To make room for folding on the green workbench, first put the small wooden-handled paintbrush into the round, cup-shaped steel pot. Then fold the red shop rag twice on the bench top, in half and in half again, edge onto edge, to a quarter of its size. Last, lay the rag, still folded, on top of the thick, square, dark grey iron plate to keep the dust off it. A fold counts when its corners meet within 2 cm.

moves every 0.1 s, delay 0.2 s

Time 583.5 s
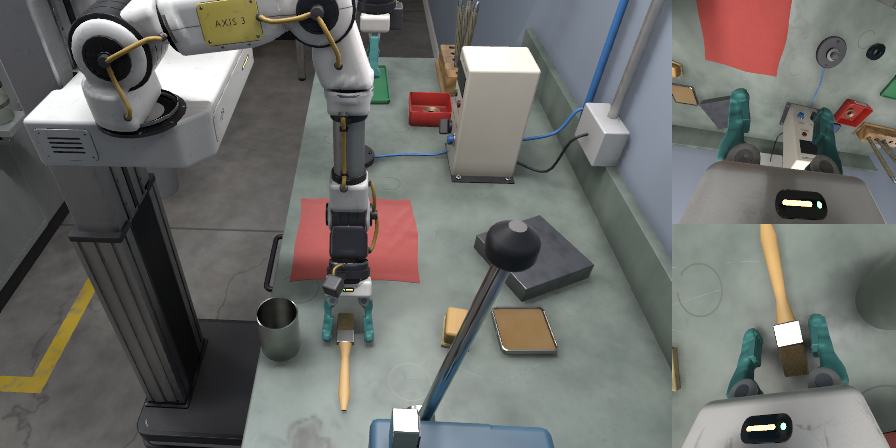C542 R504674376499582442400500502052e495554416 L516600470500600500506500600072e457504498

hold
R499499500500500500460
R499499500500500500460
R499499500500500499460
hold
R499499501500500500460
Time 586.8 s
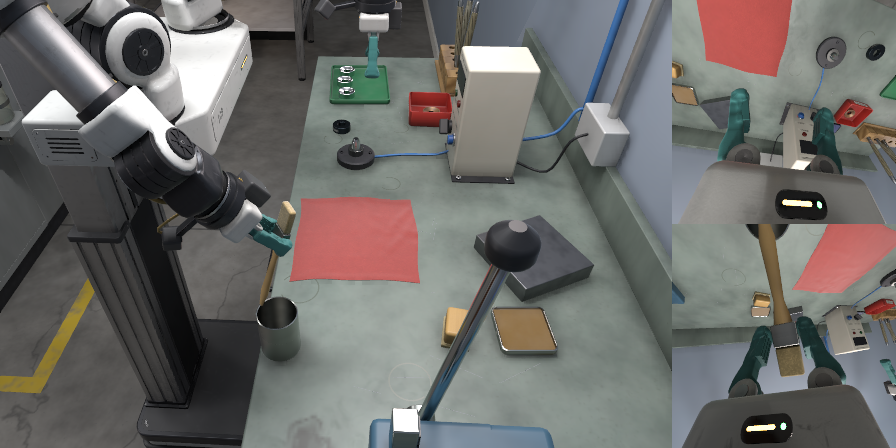C542 R481616375553580527454500589028e408514381 L516600470500600500506500600072e457504498

hold
R504501504
R509503507
R516508510
R518514511
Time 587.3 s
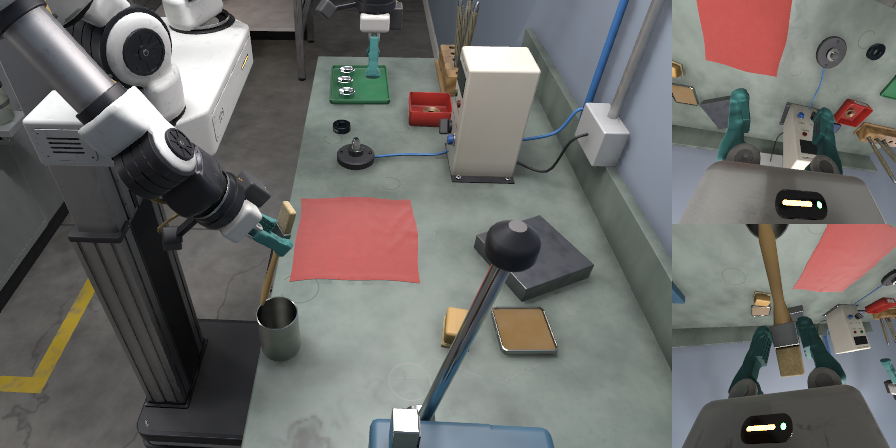C542 R481616375554580527455500589028e408514381 L516600470500600500506500600072e457504498

R512522508
R503528503
R494533498
R489535496
R488533497500500500500
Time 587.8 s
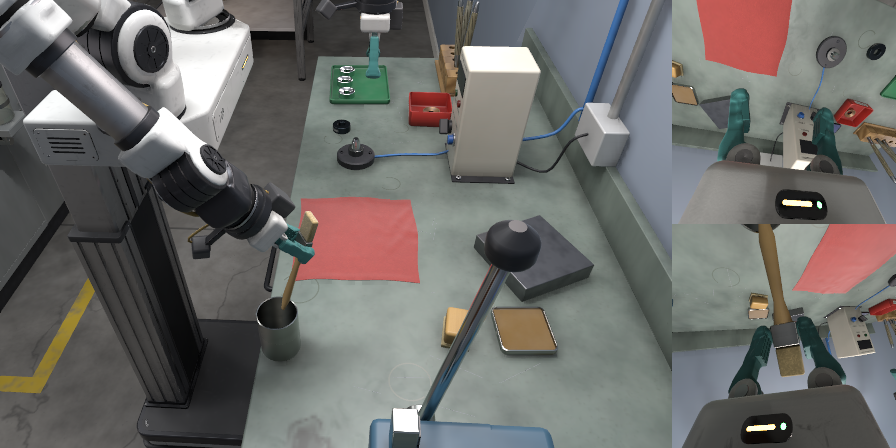C542 R487625378554580527455500589028e412521371 L516600470500600500506500600072e457504498

R490528497
R492522499
R494516498
R496511500
R497506500
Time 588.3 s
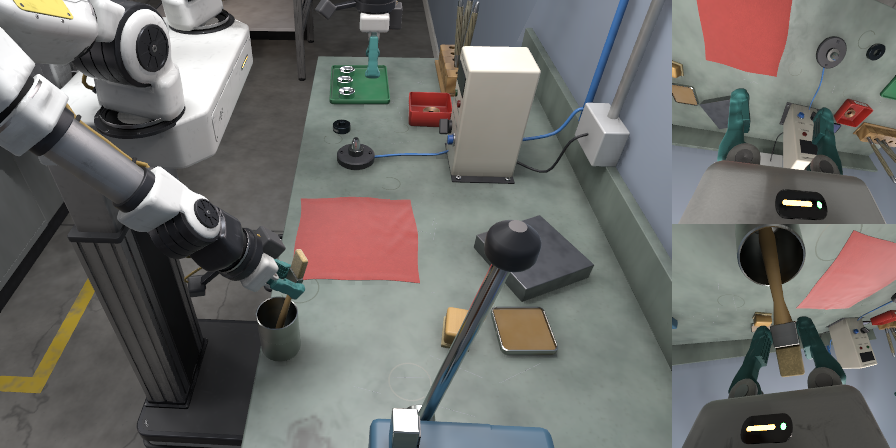C542 R483640376554579528455500589028e411535361 L516600470500600500506500600072e457504498

hold
R498500501
hold
hold
R500499501
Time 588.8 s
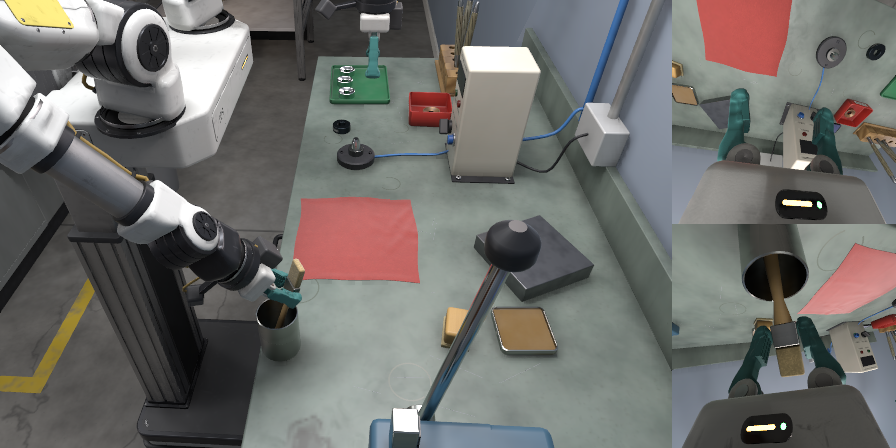C542 R482644376554580528455500589028e410537360 L516600470500600500506500600072e457504498

R500499501500500500510
hold
R499499501500500500514
hold
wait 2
R499498501
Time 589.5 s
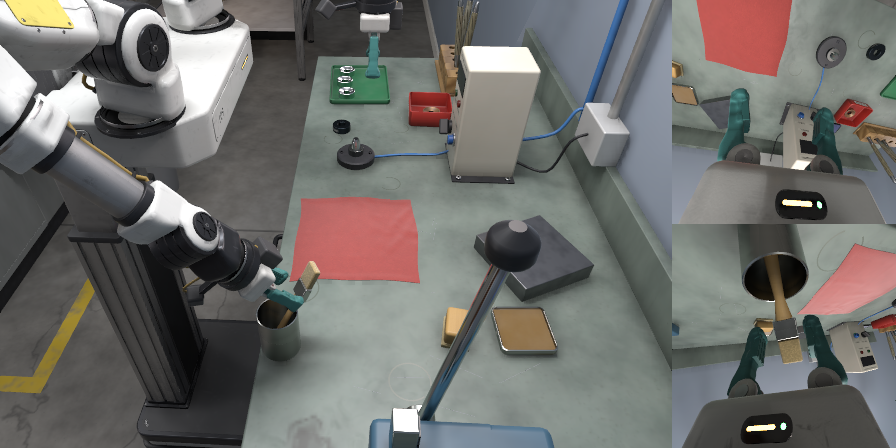C542 R482644376554580528455500589042e410537360 L516600470500600500506500600072e457504498

R499497501
R494489498
R486476494
R481468492
R481468493
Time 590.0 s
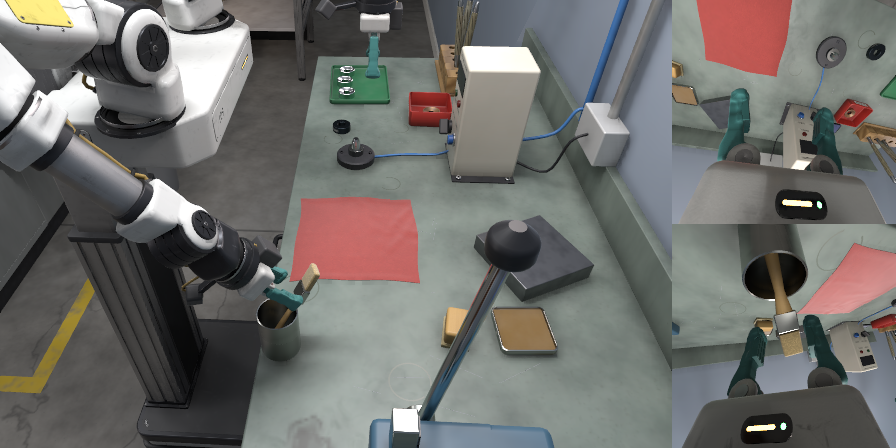C542 R481643376554580528455500589042e410536361 L516600470500600500506500600072e457504498

R487477496
R493488498500500500500
hold
hold
hold
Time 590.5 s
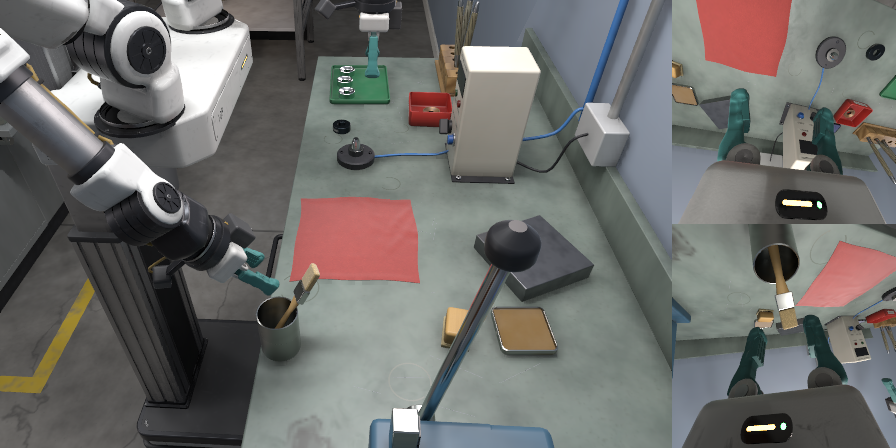C542 R475631372553580527455500589042e404525371 L516600470500600500506500600072e457504498

R505496507498497501500 L499505501500505500494
R511491515495492502494 L497513500500511500479
R522484526491485505500 L496525498500520500500
R531478535488479507490 L496535497500527500464
R537476541487475509500 L496542496499533500500
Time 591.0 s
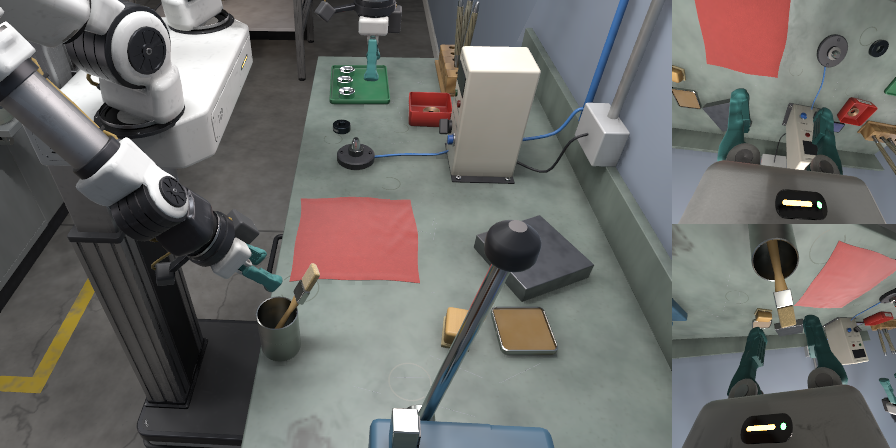C542 R476630374551581527451502587042e407523371 L515602469500600500512500599072e458505497

R538480544486473510489 L495546495499536500491
R534494543486474509500 L494547494499538500500
R529510542486475508500 L493548494500539499500
R523528539487476508500 L492548493500540499500
R520539538487476508500e573518519 L492550493500541499500
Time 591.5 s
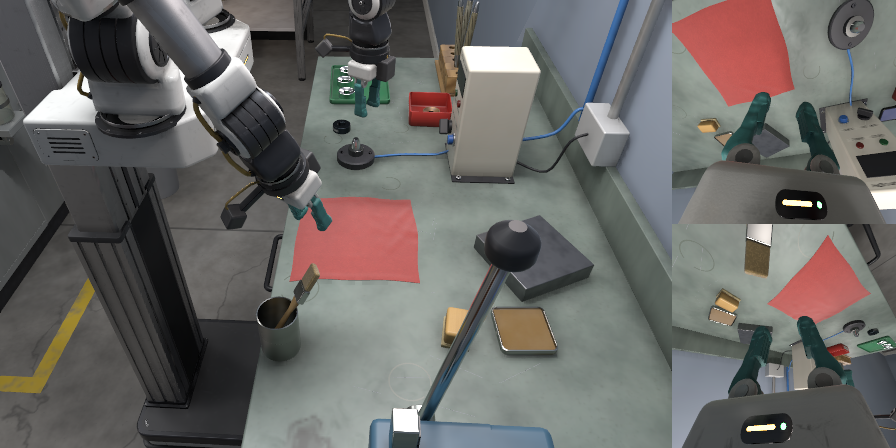C542 R493621393528593524421509560030e434508385 L514622467499600500561500579030e470511494

R519545538487476508500e575525529 L493551493499541499500
R518546536488478507500e570529541 L494549494499539499500
R516547531489480507500e562533547 L493546495499534500500
R512546524490483506500e551537543 L494541496500528500500
R508545513492488504500 L495533497500517499500
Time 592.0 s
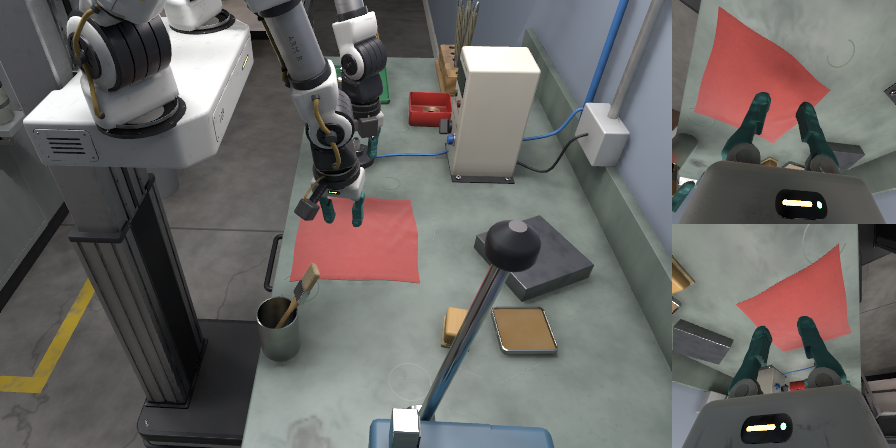C542 R502638408510599513404506527030e468516397 L511645463500600500595500531030e484526488

R504542503495492502500 L496525498500508499500
R501534498497495501500 L497517498
R500523498 L498510499
R499511499 L499504500
hold
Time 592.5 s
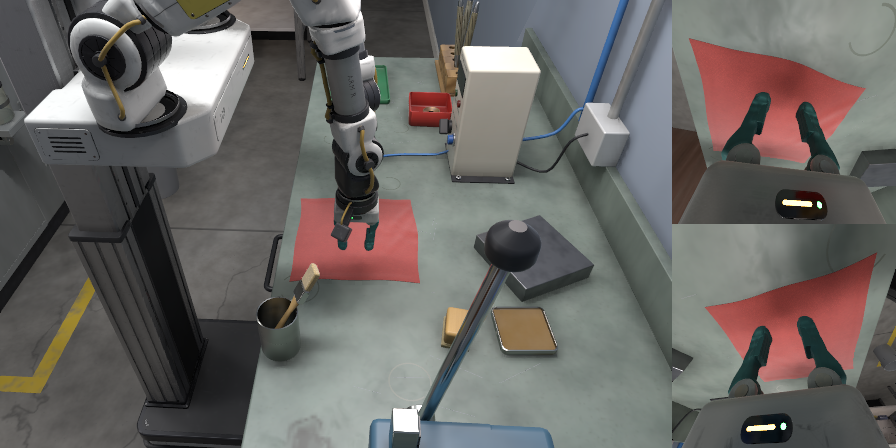C542 R508661416500600501400500504030e487534411 L509663462499600500600501497030e489538483

hold
R499499501
hold
hold
hold
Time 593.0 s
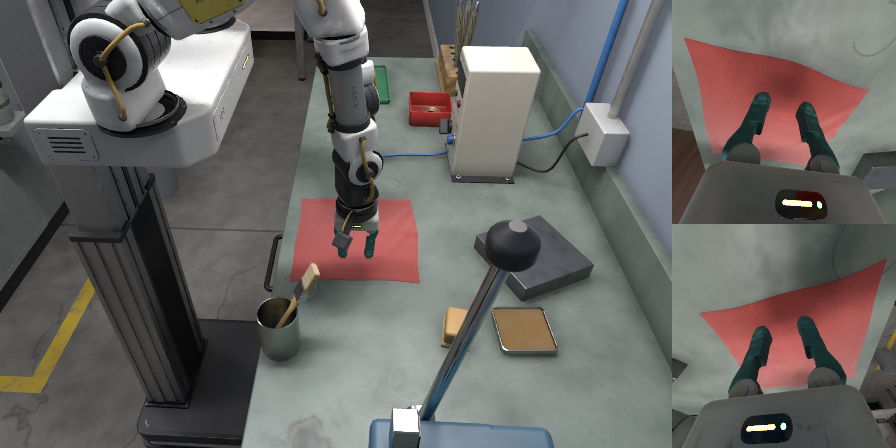C542 R508664415500600500400500503030e488536411 L509664462500600500600500498030e490539482

L498499501
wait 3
R499504500 L500504501
R499510500 L500510500499501500500
R500518500499499500500 L501518500
R500522501 L502522500
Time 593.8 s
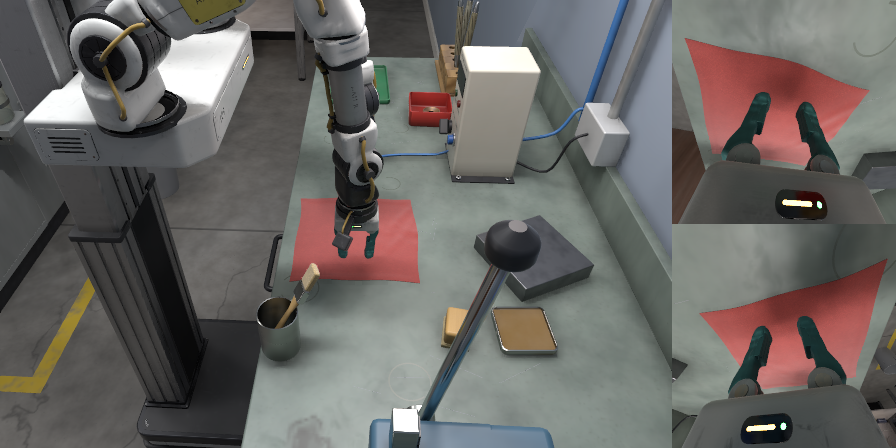C542 R508664415500600500400500503030e488536411 L509664462500600500600500498030e490539482

R499520501 L501521500
R499515500 L500515500
R499507500 L500507500
L499502501500500499500
R499499501
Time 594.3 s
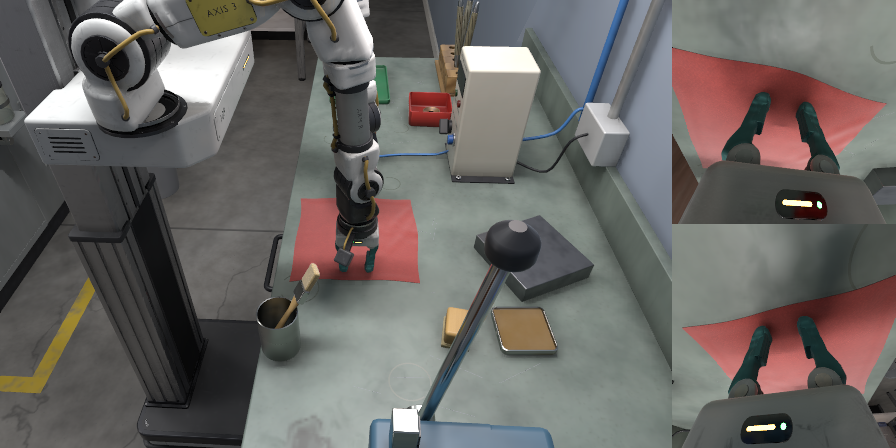C542 R508673415500600500400500502030e492545413 L510673461499600500600501497030e492548481

hold
hold
hold
R499501500 L499500500
R499502500 L499502500
R499502501 L499503500
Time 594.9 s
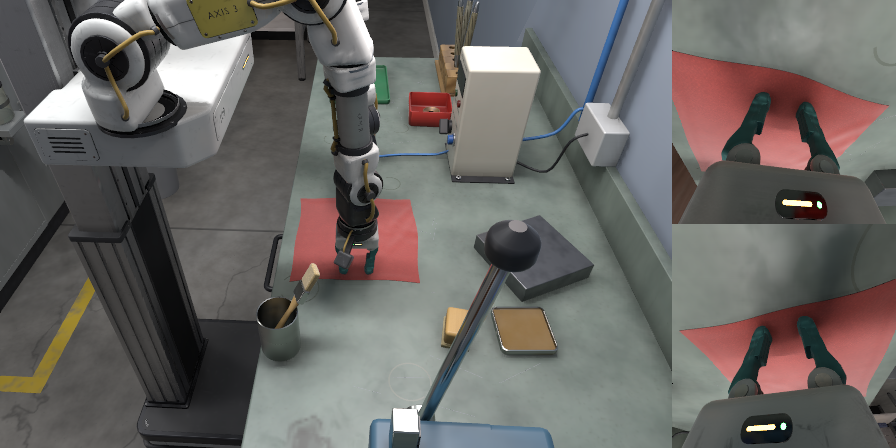C542 R508674415500600500400500502030e492546414 L510674461500600500600500497030e492548480

R499503501500500500490 L499504501500500500490
R499504500500500500490 L499504501500500500490
R499504500500500500490 L499504501500500500490
hold
hold
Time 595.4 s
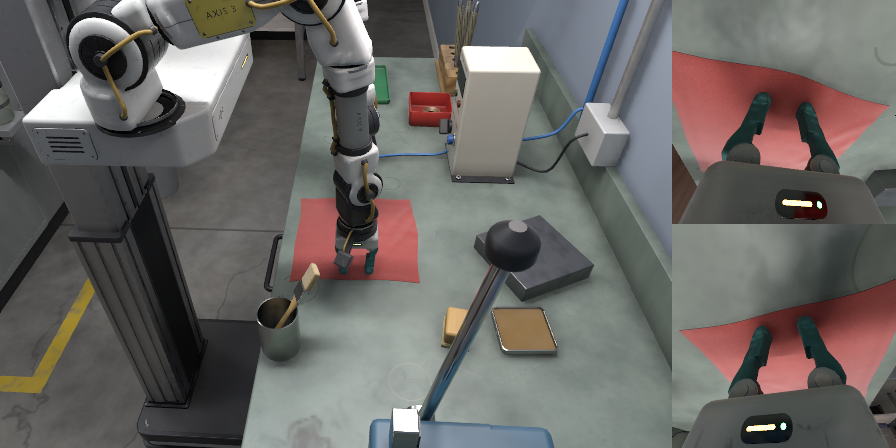C542 R508674415500600499400500502030e493546413 L510675461500600500600500497030e492549480

R499504500500500500490 L499504500500500500490
R499504500500500500490 L499504500500500500490
R499503501500500500494 L499504500500500500490
R499503501500500500495 L499504501500500500490
L499504501500500500492
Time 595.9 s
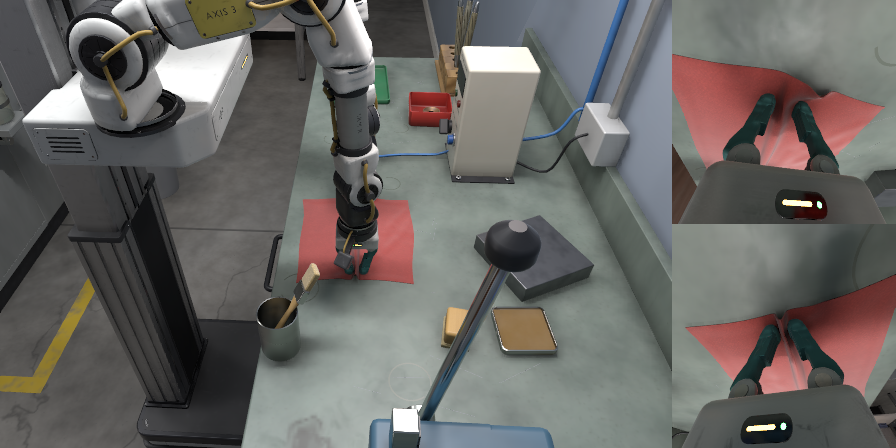C542 R508675415500600499400500502005e493546413 L510675461500600500600500497020e492549480

L499503501500500500495
hold
R499502500
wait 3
Le497502493
Le494501488
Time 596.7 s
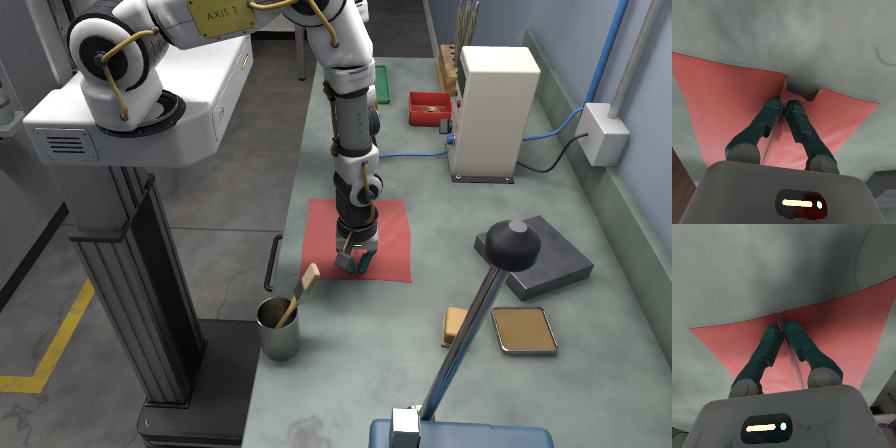C542 R508675415500600499400500502002e493546414 L510675461500600500600500497003e492549480

Le492501485
Le493502486
Le493502487
Le492502486
Le492503486
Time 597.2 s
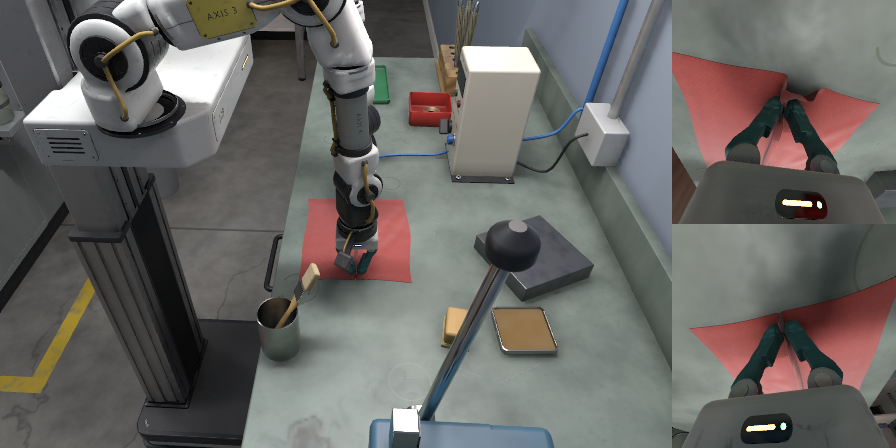C542 R508675415500600499400500502002e493546414 L510675461500600500600500497003e490549475

Le491503485
Le490503485
Le489505484
L498502501e487506482
R500499500 L500499501e488505484
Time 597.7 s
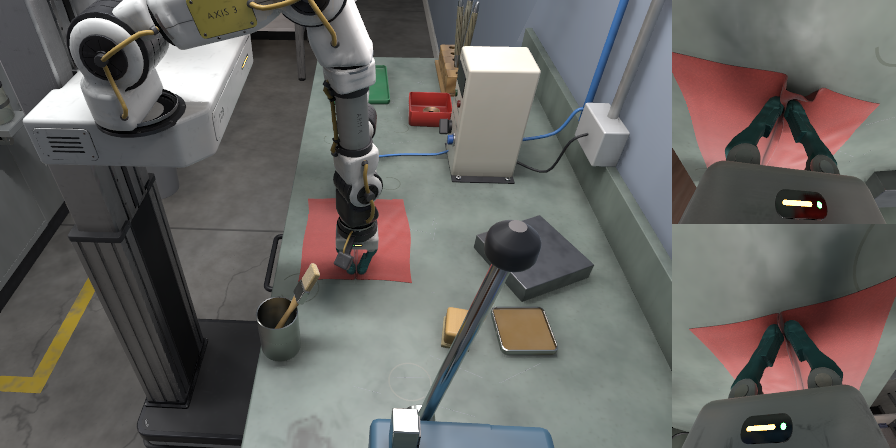C542 R508675415500600499400500502002e493546414 L510675461500600500600500497003e486549469

R503494500 L503494501e490499489
R509484500 L509484500
R515472500501500500500 L514472500
R520464500 L520464500
R525460500 L525460500
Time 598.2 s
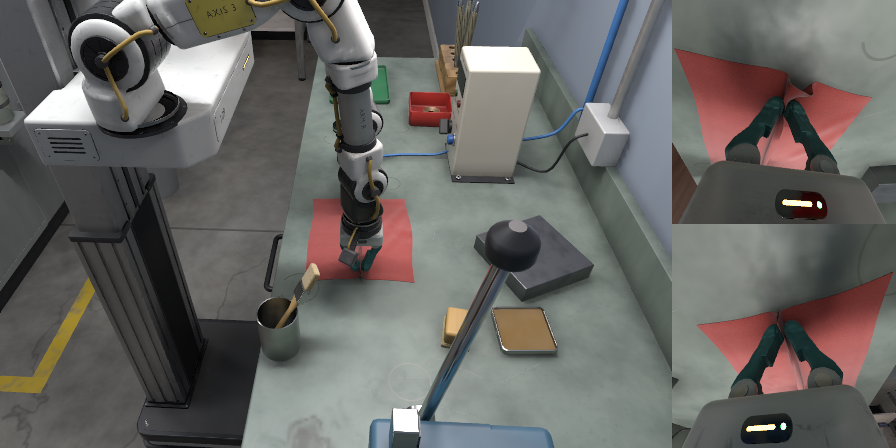C542 R510673415500600499400500502002e492544413 L512673461500600500600500497003e481549463

R530461499 L529461500500499500500
R534463499500500501500 L533463500
R537466499 L537466500e499496502
R538467499 L538467500
R534471499500500498500 L534471500500500497500
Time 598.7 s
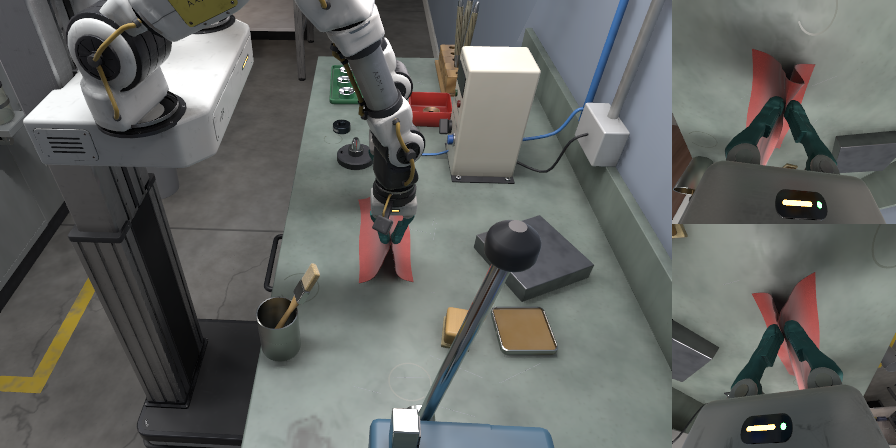C542 R525653414500600500400500503002e486534406 L526653461500600499600500498003e477540464

R526476500500500493500 L526476500500500493500
R510488501499500487500 L510487500500500487500
R492500501499500480500 L492500501499500480500
R475512502499500476500 L476512502499500476500
R465519504500500475500 L466520503499500475500
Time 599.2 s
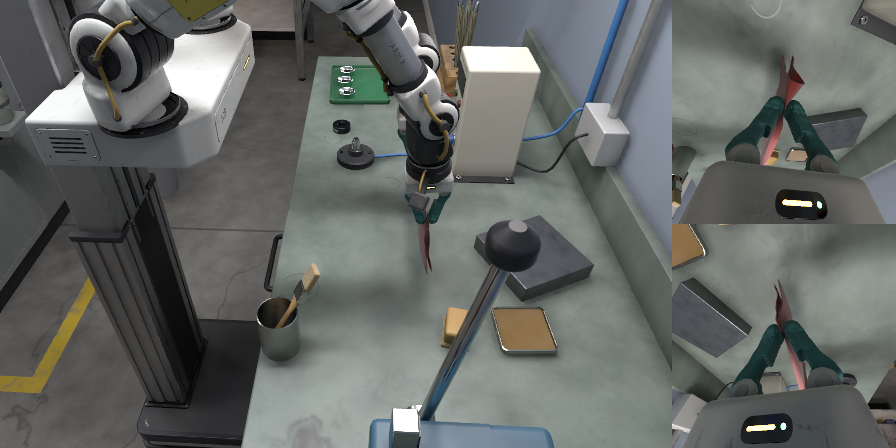C542 R537643414510599500401510502002e484530405 L538643460511599499599489498003e476537465

R462523504500500478500e507509565 L462525504500500478500
R463526503499500482500e512524557 L462527505500500482500
R463530501498500485500 L462530502500500485500
R463532499498500487500 L463531500499500488500
R463533498499500490500 L464532499499500490500
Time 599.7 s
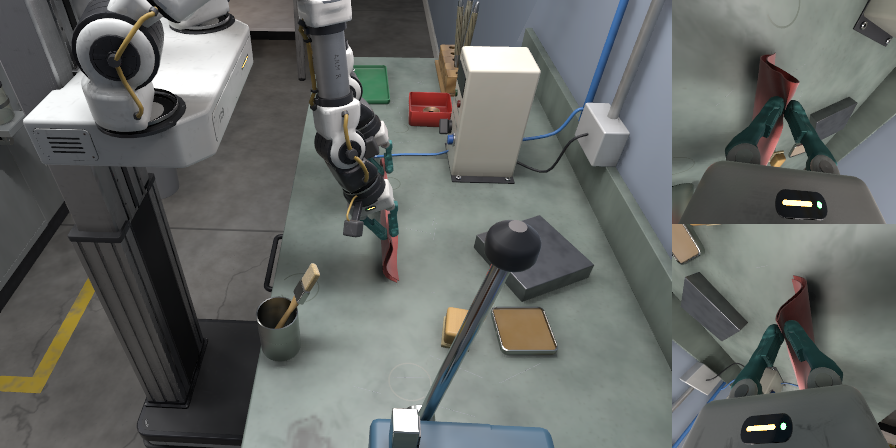C542 R521654415544590500410544503002e484530427 L522654462545589499589455498003e478531472

R465532499499500492500 L467532500499500492500
R470529501500500495500 L471529501500500495500e507535489
R475524502500500497500 L476524502500500497500e509530497
R482518502 L482518502e510523503
R488512501499500499500 L488512502e509518506
